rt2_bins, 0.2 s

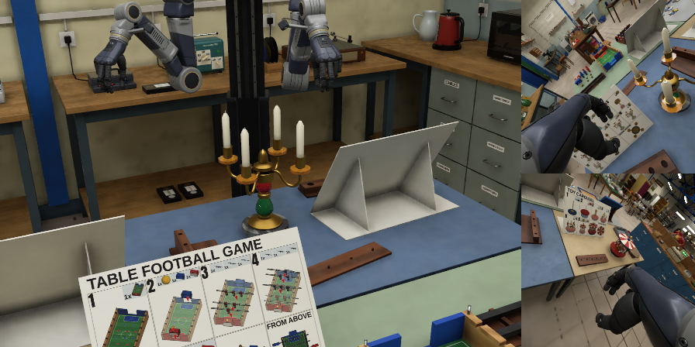R 301 -400 367, 0 0 -100, 88 -47 0, 44, tips 15 17 124, 24 76 125, 6 76 125, -10 41 66, -21 39 60. L 402 232 379, 1 0 -100, -96 -29 -1, 38, tips 15 -20 124, 24 -73 125, 7 -74 125, -10 -40 66, -22 -39 60. Base. Camera 2085 65 811, -92 -1 -39, 0 100 -3

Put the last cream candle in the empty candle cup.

0 128 128 128 128 128 128 140 128 128 128 128 128 128 128 128 128 128 128 128 128 128 128 109 160 130 127 127 136 153 128 128 128 128 128 128 128 128 128 128 128 128 128 128 128 128 128 128
